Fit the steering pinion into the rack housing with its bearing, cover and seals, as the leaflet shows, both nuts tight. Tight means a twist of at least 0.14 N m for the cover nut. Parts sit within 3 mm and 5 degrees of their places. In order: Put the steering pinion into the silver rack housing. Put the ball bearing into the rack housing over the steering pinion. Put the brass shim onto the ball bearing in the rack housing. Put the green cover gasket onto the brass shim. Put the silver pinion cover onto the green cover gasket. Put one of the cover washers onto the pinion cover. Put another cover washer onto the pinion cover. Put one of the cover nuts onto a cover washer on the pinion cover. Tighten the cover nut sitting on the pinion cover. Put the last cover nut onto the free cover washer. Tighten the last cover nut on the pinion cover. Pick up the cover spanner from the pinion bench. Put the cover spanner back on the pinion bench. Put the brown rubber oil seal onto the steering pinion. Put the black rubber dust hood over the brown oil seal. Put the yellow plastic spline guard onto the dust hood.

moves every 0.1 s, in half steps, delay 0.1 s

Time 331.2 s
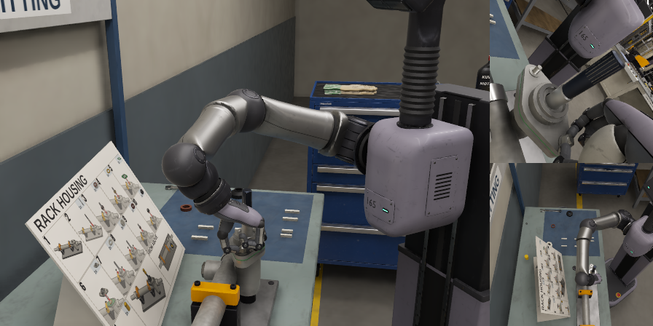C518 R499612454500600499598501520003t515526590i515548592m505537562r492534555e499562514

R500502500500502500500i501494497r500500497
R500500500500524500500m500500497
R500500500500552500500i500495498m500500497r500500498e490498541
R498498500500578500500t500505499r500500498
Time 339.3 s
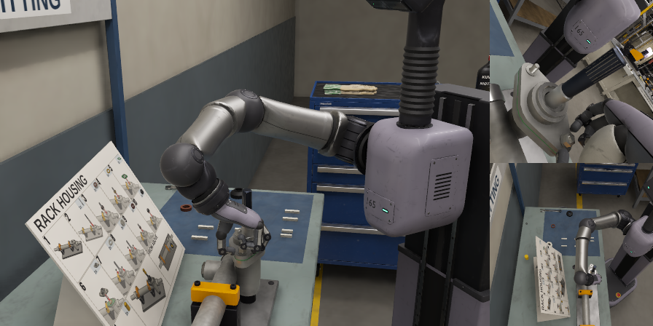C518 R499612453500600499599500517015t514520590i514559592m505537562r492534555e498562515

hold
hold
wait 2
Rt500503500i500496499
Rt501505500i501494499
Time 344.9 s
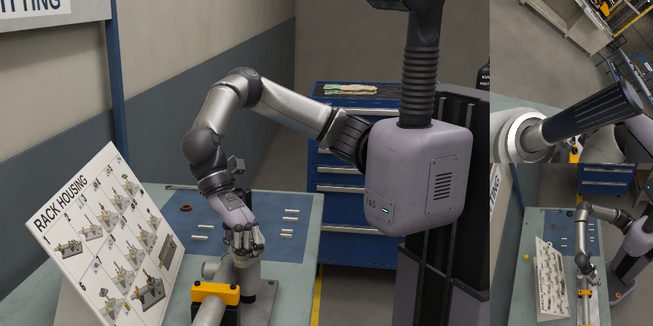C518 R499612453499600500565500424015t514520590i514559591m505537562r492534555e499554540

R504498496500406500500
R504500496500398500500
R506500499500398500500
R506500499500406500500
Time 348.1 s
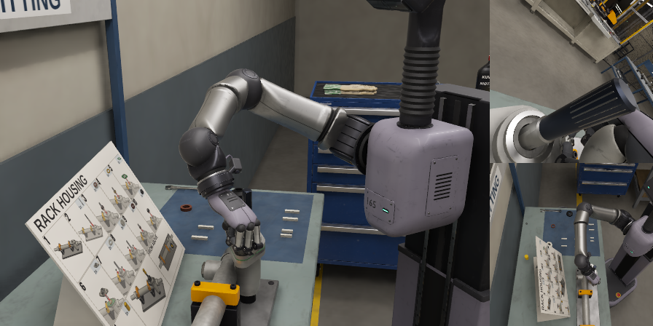C518 R499611453499600500564501423000t514529590i517546592m506538555r492535548e498555538

R500500500t501503498i499497498m500500501r500500501
Rt500496500i498506499m500499504r500499504
Rt500492501i498512500m500499507r500498507
Rt500491502i498513501m499499507
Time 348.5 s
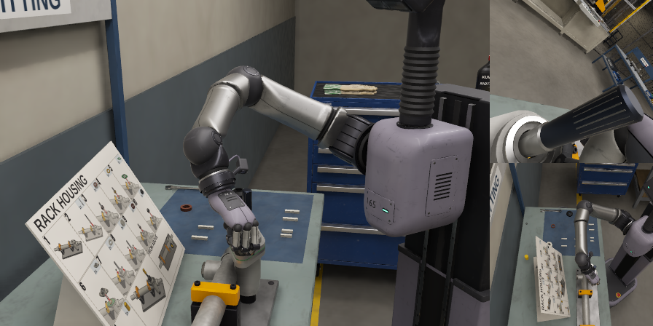C518 R499612453500600500558500419002t514528590i515548591m506537557r492535550e499554540

Rt500494501r500500504
Rm500500502r500500502
hold
R502498500500498502500
R502500498502476502500
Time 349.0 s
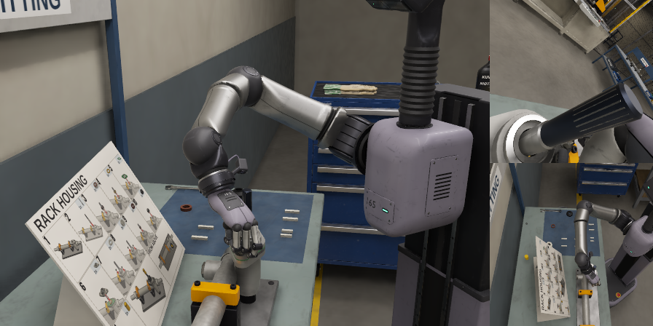C518 R498612453500600500558500419015t514520591i514559592m505536562r492534556e499554540

R504500498502448502500
R504500496500422500500
R504498496500406500500
R504500498500398500500
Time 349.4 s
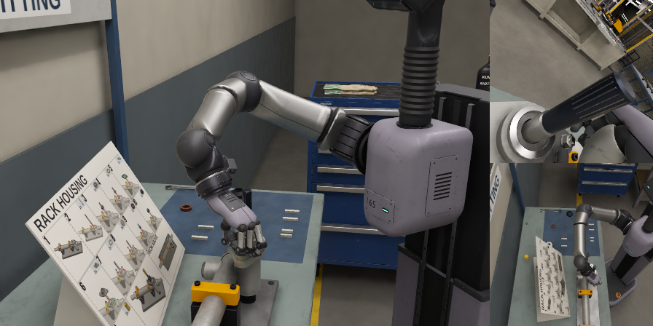C518 R499612453499600500578501437015t514520591i514559592m505536562r492534556e497557535

R504500498500398500500
R504500498500406500500
R504500498502416500500
R504498498502444500500
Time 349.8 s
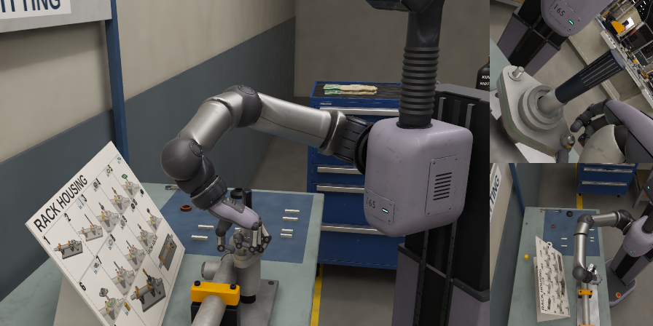C518 R498612454499600499600501495015t514520591i514559592m505536562r492534556e497561520

R504498498
hold
hold
R502500500500500500500
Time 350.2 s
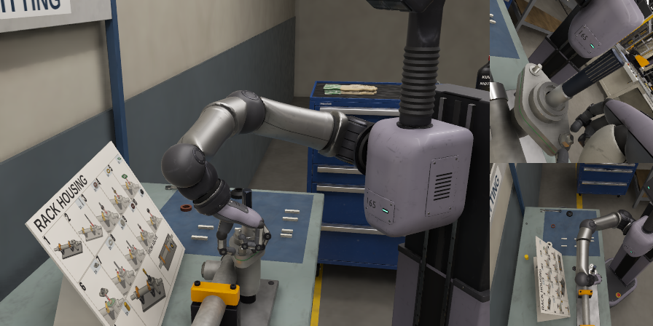C518 R499612453500600499598501520015t514520591i514559592m505536562r492534556e498562514

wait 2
Rt501504500i501496500
Rt501505500i501494500
Ri500497499
Ri500500499
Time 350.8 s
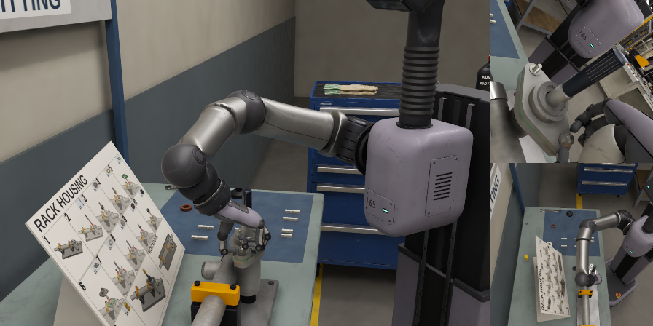C518 R499612453500600499598500520011t515523591i514558592m505536562r492534556e498562514

hold
Rt500501500
Rt500502499
Rt500503499
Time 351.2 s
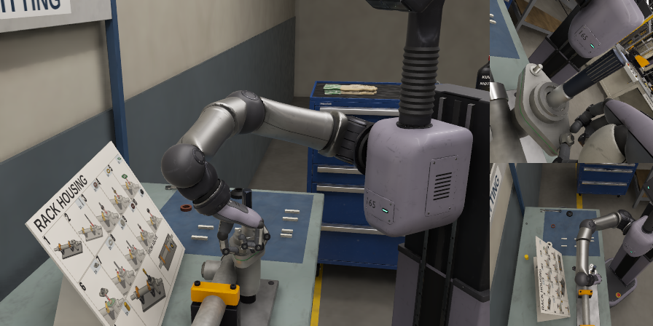C518 R498612454500600499598500520009t515525591i514558591m505536562r492534556e498562514

hold
hold
hold
hold
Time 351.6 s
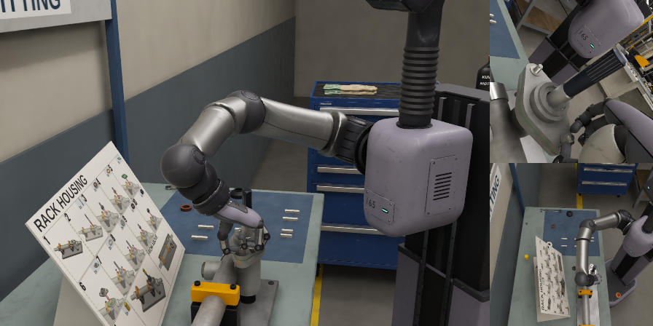C518 R498612454500600499598500520007t515527590i514558591m505536562r492534556e498562514

R504498500500502500500
R502498498500524500500t500499500
R502498498500552500500i501498499r500500499e488498541
R500498500500578502500t500502498i501495498m500500498r500500498
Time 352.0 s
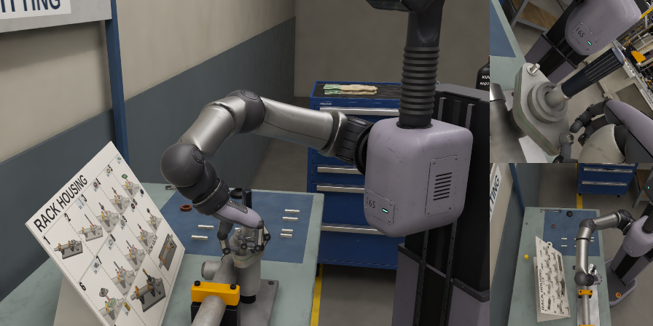C518 R499612453500600499599500512007t515527590i514558591m505536562r492534556e498562515

R500498502500594500500t500505498i501494498m500500497r500500497
R500498502500602500500i500495499
R500498502500602500500m500500497r500500498
R502496502498596500500t501504499i500498500m500500497r500500498
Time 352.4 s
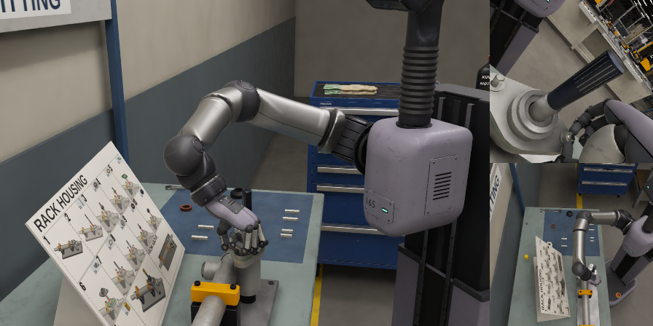C518 R498612453499600500589501455002t514529589i515552590m506536559r492534553e497559528

R504496500498584500500i500497500r500500498
R506496501498556500500t502505498m500500497r500500498
R506498499t501504498m500500498
Rt500501500i500500499m500500501r500501500e499502508
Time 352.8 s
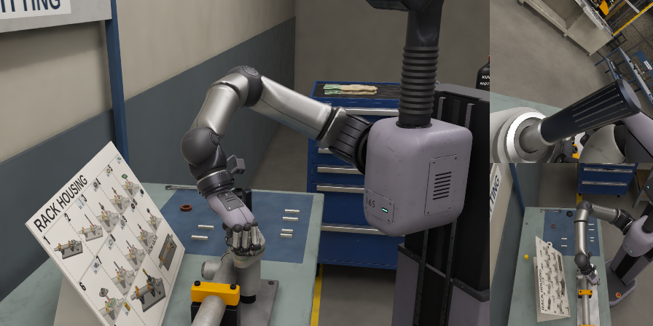C518 R498612453499600500560501420000t514530589i515550590m506537556r492534550e499553539

Rt499498500i500502500r500500501
R502498498500500500500t499497500i499504500
Rt499496500i499505500
Rt499495500i499505500
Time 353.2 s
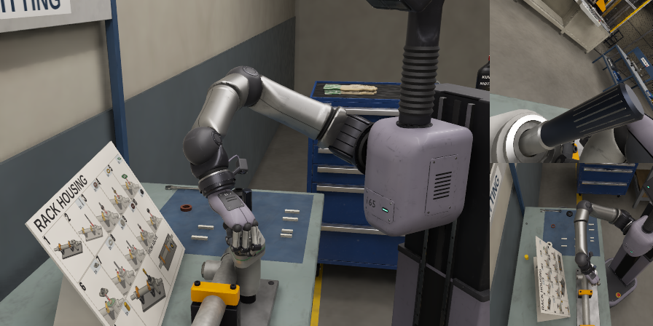C518 R499612453499600500558500419004t513528589i515553590m506537557r492534551e499554540

Rt500494502i499504501m500500502r500500502
Rt501495501m500500503r500500503
Ri500502501m500500504r500500503
Rt501498500r500500502
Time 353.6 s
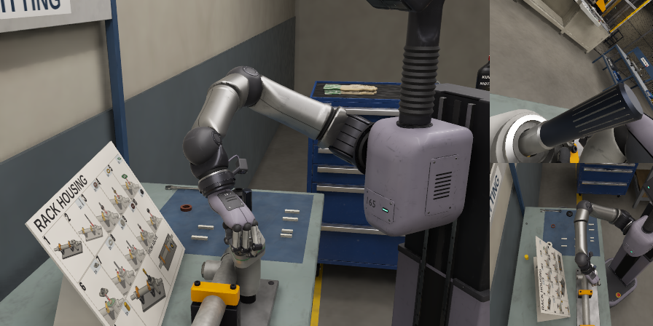C518 R498612453499600500558500419012t513522590i514557591m506536560r492534553e499554540

R502500498500498500500r500500502
R504500498500476500500
R504500498500448500500m500500501
R504500496500422502500
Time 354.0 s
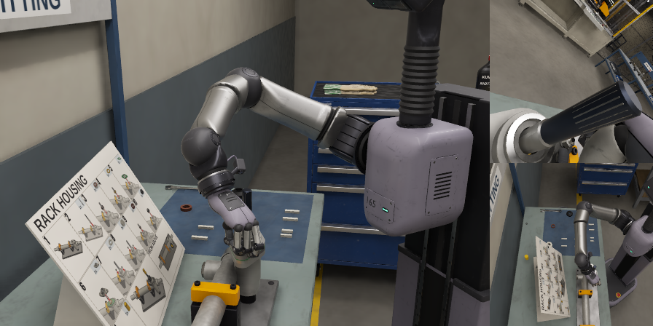C518 R499612453499600500565500424014t514521590i514558591m506536562r492534555e498554540

R504500496500406500500
R504498496502398500500
R504498498502398500500
R506498499500404500500
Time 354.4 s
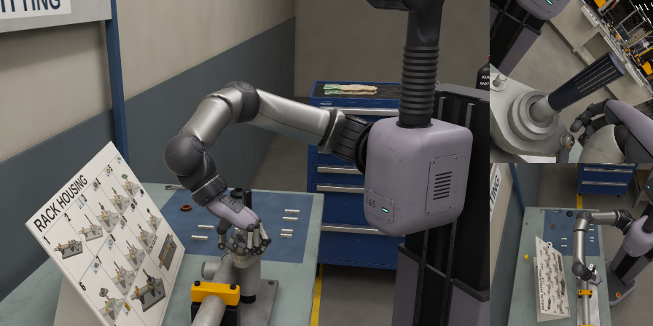C518 R499612453499600499596501473014t514520590i514558591m506536562r492534556e496560528

R506500501500416500500
R506500501500444500500
hold
hold
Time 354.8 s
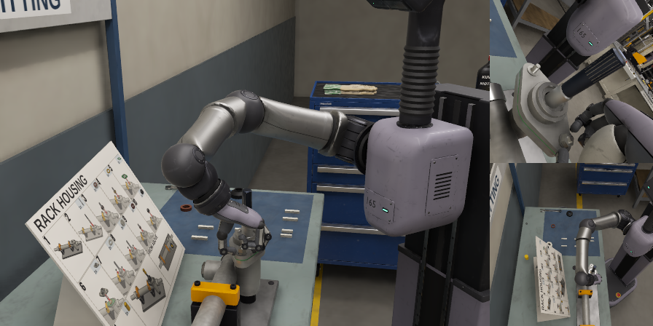C518 R499612453500600499598500519014t514520590i514558591m506536562r492534556e498562515

hold
Rt500503500i500497500
Rt500505500i500496500
Ri500496500
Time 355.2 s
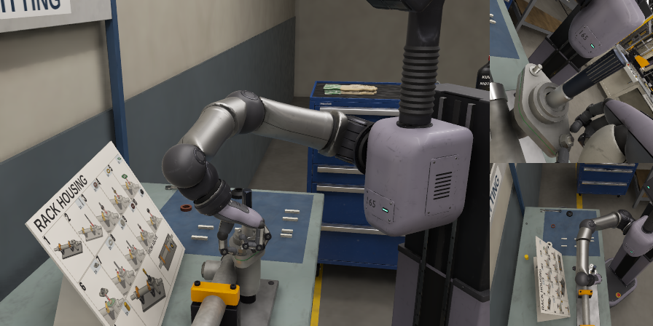C518 R499612454500600499598500520012t514522591i514557591m506536562r492534556e498563514

Ri500496501
Rt500502500i500496501
Ri500495500
Rt500503500i501495500
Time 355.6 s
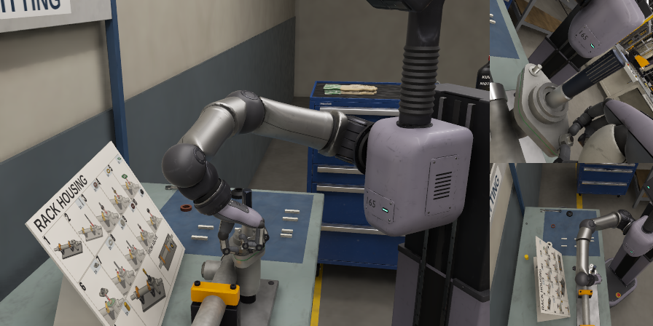C518 R499612454500600499598500520006t514525591i515552592m506536562r492534556e498562514

Rt500503500i501494500
Rt500504500i501495500
Rt500500499i500498499
Rt500503498i500496498m500500499r500500499
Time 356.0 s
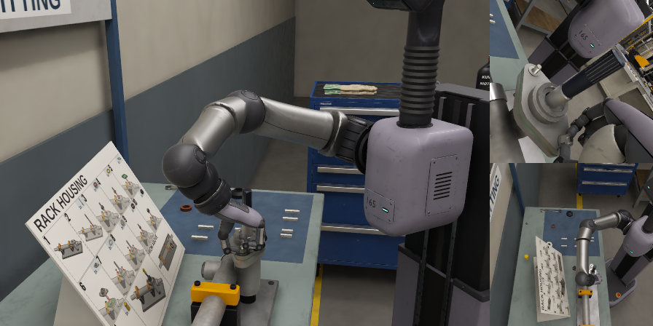C518 R499612454500600499598500520003t514526591i516547593m506537563r492534556e498562514

Rt501506497i501494497m500500497r500500498
Rt501508497i501493496r500500497
R500500500t500502500i500499499m499500500r500500501
Rt500503499i500498499m500499500r500500501
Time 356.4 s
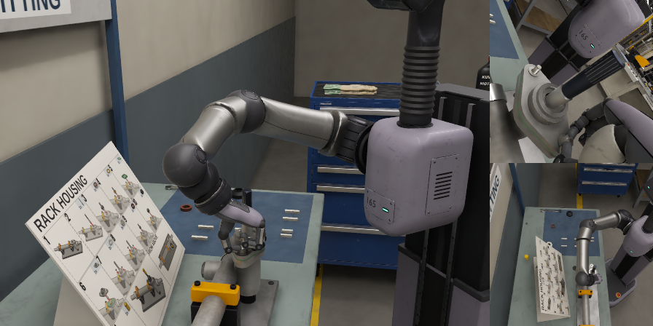C518 R499612454500600499598501520000t515528589i516544590m506537561r492534553e498562514

Rt501506498i501495498m500500498r500501498
R502500498500502500500r500500497
R500500498500524500500m500500497e494504520
R498500498500552500500t501506498i501494497m500500497r500500498
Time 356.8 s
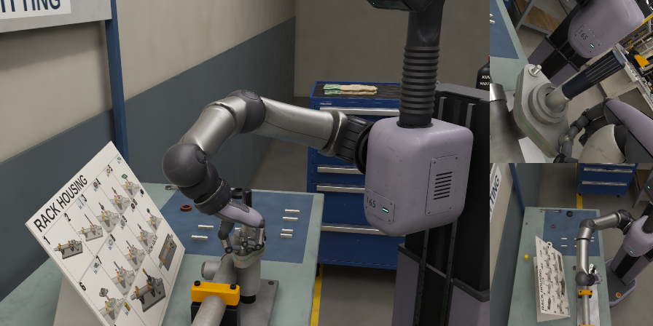C518 R499612454500600499598500519000t515529590i516544591m506537559r492534552e498562514

R498500500500578500500r500500498
R496500500500594500500m500500497r500500498
R496500500500602500500r500500498
R496500500500604500500m500500498r500501498
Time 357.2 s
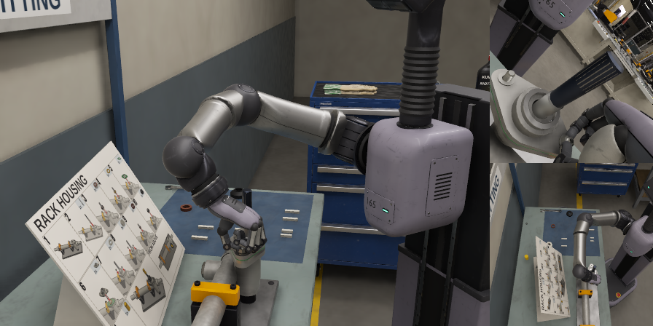C518 R499612453499600500596501470000t515529590i516545591m506538556r492534550e497561524

R498500500500596500500m500500498e509472577
R498500502500584500500m500500498r500501499
R498500502498556498500m500500498r500501499
R500500502498528500500t501505498i501496498m500500499
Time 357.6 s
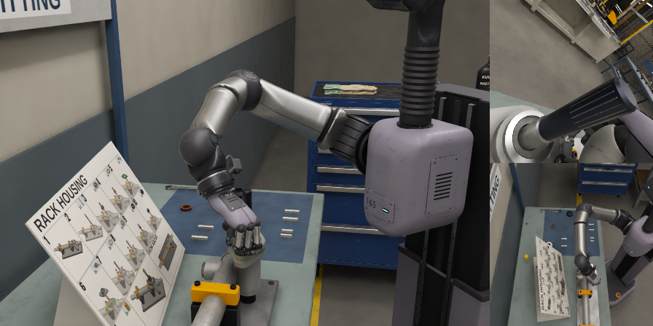C518 R499612453499600500564501423000t514529590i516545591m506538554r492535548e498555538

Rt500502499i500501499m500499503r500499502
Rt500498500i499504500m500499505r500499504
Rt500492500i498509500r500499505
Rt500489501i498512500m499500504r500499505
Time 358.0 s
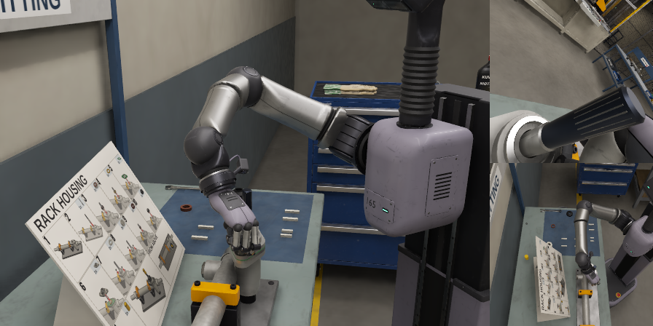C518 R499612453499600500558500419003t514527590i515549591m506537558r492534550e499554541

Rt500494501i499509500m499500503
Rm499500503r500500502
Rm500500502r500500501
R502500498500498500500r500500501
R502500498502476500500
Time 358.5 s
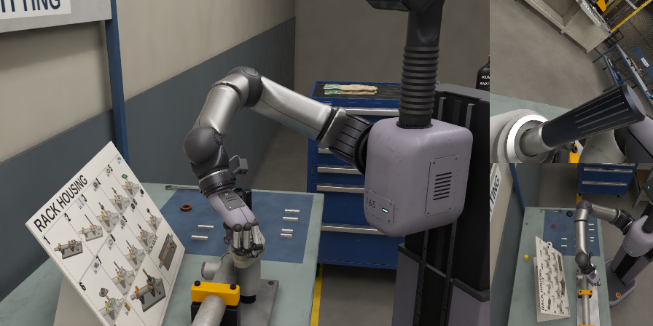C518 R499612453499600500559500419015t514520591i514559591m505537562r492534555e499554541

R502500498502448500500
R502500496500422500500
R502500496500406500500
R504500496500400500500
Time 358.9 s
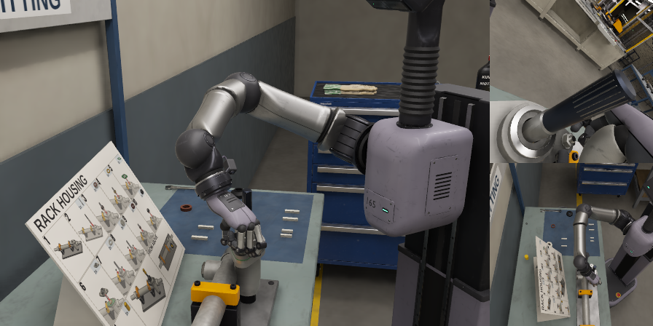C518 R498612453499600500578501437015t514520591i514559591m505537562r492534555e497557535

R504500498500398500500
R506498499500404500500
R506498499502416500500
R506498499502444500500
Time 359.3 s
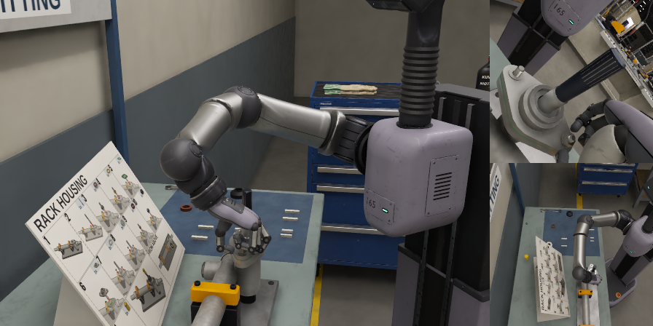C518 R498612454499600499600501495015t514520591i514559591m505537562r492534555e497562520

hold
hold
hold
hold
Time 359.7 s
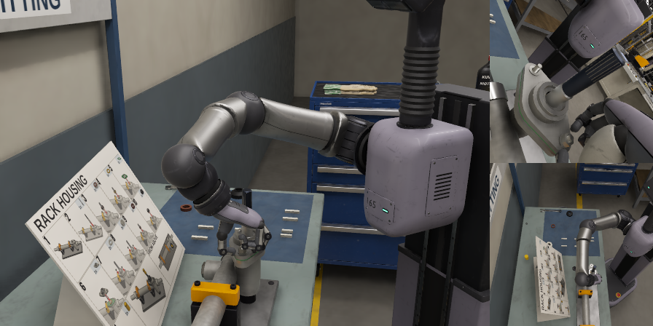C518 R499612453500600499598500520015t514520591i514559591m505537562r492534555e498563514

R502500500
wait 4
Rt501505500i501495501
hold
hold
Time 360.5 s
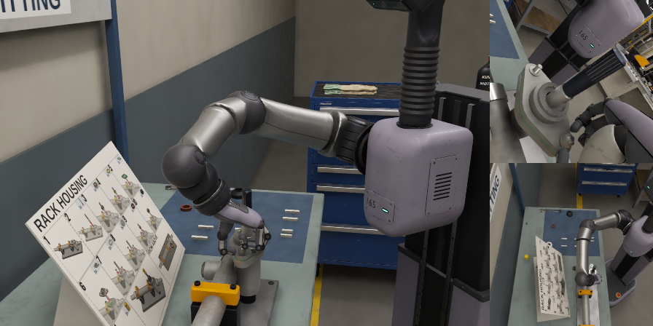C518 R499612454500600499598500520012t514522591i515557592m505537562r492534555e498563514

Ri500495500
Rt500501500i500495500
Rt500502500i500495500
Rt500503500i501495500
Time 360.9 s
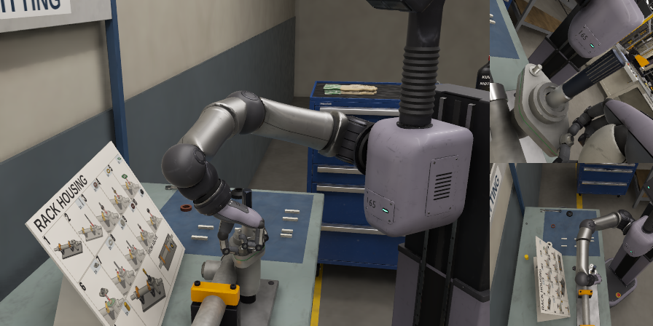C518 R499612454500600499598500520006t515525591i515551592m505537562r492534555e498563514

Rt500503500i501495500
Rt500503500i501495500
Rt500500499i500498499
Rt500504497i500495497m500500499r500500499
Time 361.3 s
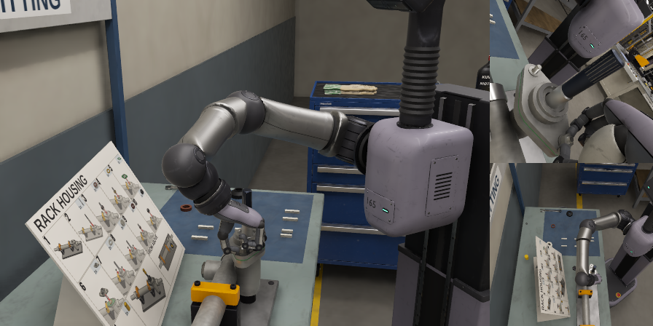C518 R499612454500600499598501520003t515526591i516547593m505537562r492534555e498563514

Rt500506497i500495497m500500497r500500497
Ri501495498
Rm500500497
Rm500500497r500500498
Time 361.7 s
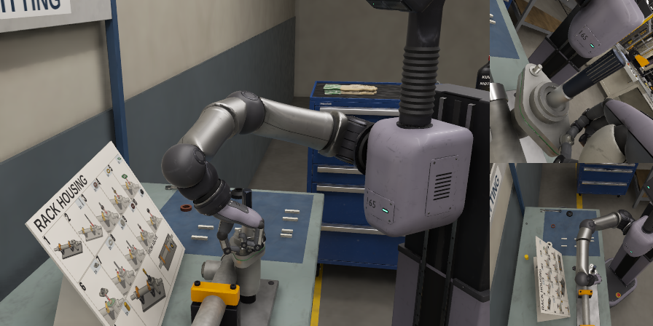C518 R499612454500600499598501520001t514527590i516545591m505537560r492534553e498563514

Rt501506497i501495497r500500498
R502500500500510500500t501507497i501494497m500500497r500500498
R500500500500534500500r500500498
R498500500500562500500i500494497m500500498r500500498e487498553
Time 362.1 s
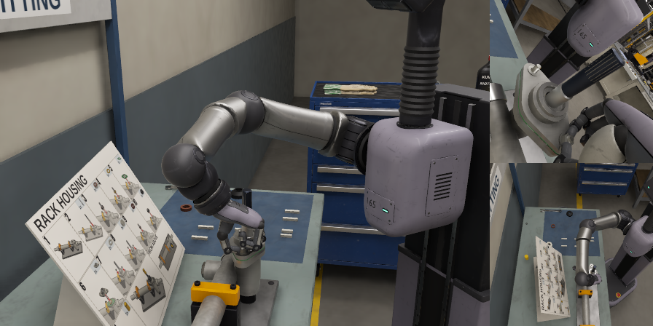C518 R499612453499600499599501516001t514528590i517545591m505537556r492534550e498563514

R498500502500584500500m500500498r500501498
R498500502500598500500
R496500500500604500500
R496500500498602500500m500501498r500501499
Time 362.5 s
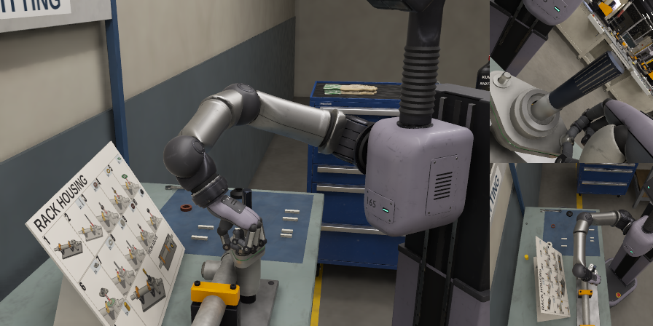C518 R499612453499600500593501464000t514529590i516545591m505537554r492535548e496561526

R498500502498594500500
R498500502498574500500
R500500502500544500500
Rt501503499i501497499
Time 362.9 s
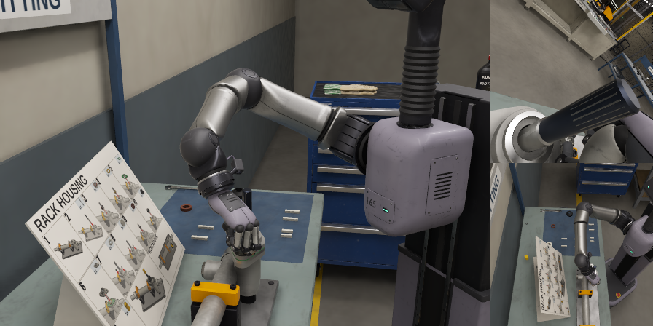C518 R499612453499600500562501422000t514529590i516545591m505538552r492535547e498555539

R500500502500506500500t500501500i500499500
Rt500499500i500501500
Rt500497500i499503500
Rt500496500i499504500
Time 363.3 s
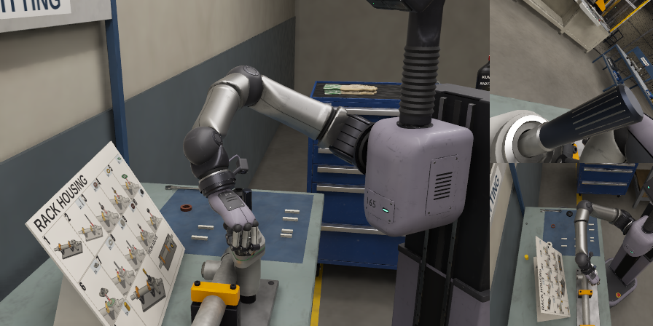C518 R499612453500600500558500419001t513529590i516546591m505538552r492535547e499553540

Rt500493500i499508500m500499502r500499501
Rt500493500i498513500m500499505r500499504
Ri498514501m500498506r500499505
Rt501498501m500499506r500499505
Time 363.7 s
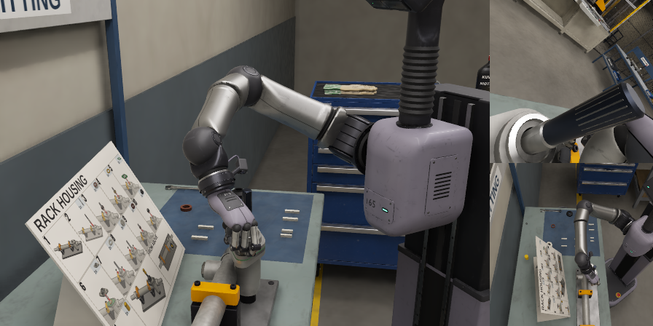C518 R498612453499600500558500419012t513521590i514556591m505537556r492534550e499554541

Ri500501501m500500505r500500504
R502500498500490500500r500500503
R502500498500464500500i500497500
R504500498500436502500m500500501
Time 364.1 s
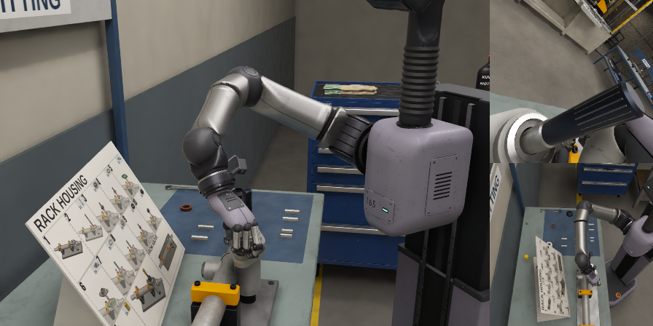C518 R499612453499600500561500421015t514520591i514560592m505537561r492534555e499554540

R504498498500414500500
R504498496500404500500
R504500496500398500500e496534413
R504500498500400500500
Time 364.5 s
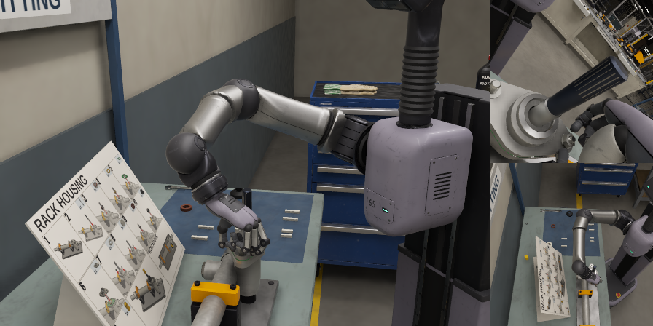C518 R498612454499600499593501463014t514520591i514559592m505536562r492534555e496559530

R504498498502408500500
R504496498502426500500
R504496498502456500500
R504498500500482500500
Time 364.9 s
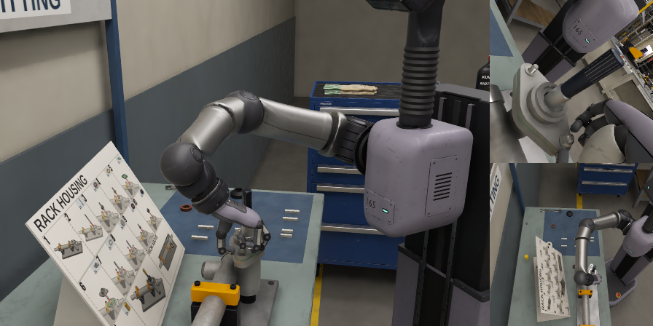C518 R498612453500600499599500516014t514520591i514559592m505536562r492534555e498563516

hold
hold
hold
Rt500504500i500495500
hold
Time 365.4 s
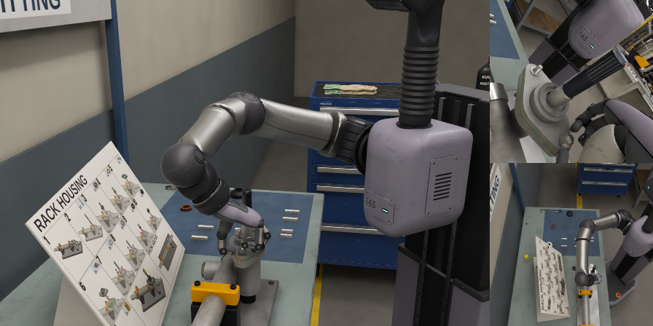C518 R499612454500600499598500520014t514520591i514559592m505536562r492534555e498563514

Ri500495500
Rt500502500i500495500
Rt500502500i500495500
Rt500502500i501495500
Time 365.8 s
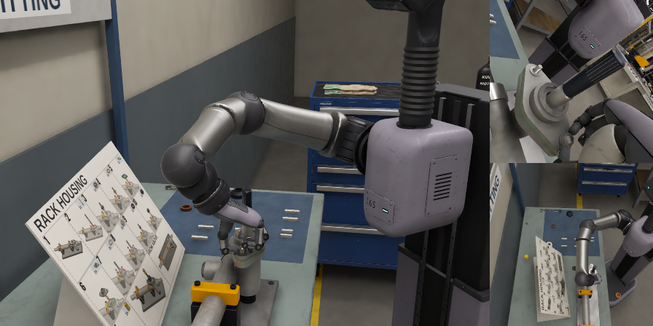C518 R499612454500600499598500520007t514524591i515553592m505536562r492534555e498563514

Rt500503500i501495500
Rt500503500i500499500
Rt500500499i500498499
Rt501504497i501495497m500500499r500500499
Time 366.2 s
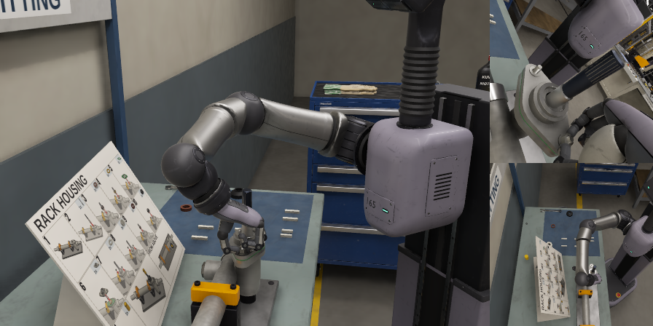C518 R499611454500600499598500520003t514526591i515549592m505537562r492534555e498563514

Rt501503498m500500497r500500497
Ri500496498
R502500500500510500500i500497499m500500497
R502500498500536500500m500500497r500500498
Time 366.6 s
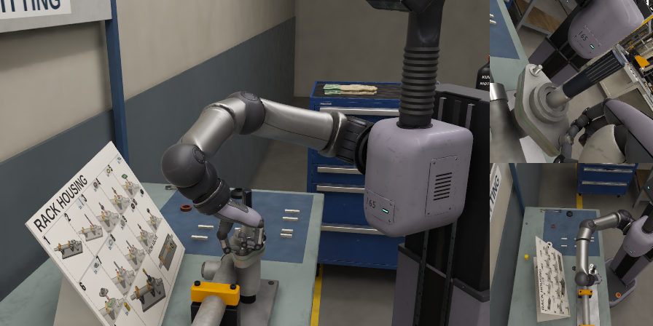C518 R499612454500600499598500520001t515528590i516546591m506537560r492534553e498563514

R500500498500562502500r500500498
R498500498500586500500t500504499i500497499m500500497r500500498e488490571
R496500498500598500500r500501498
R498500500500604500500t501505499i501496499m500500497
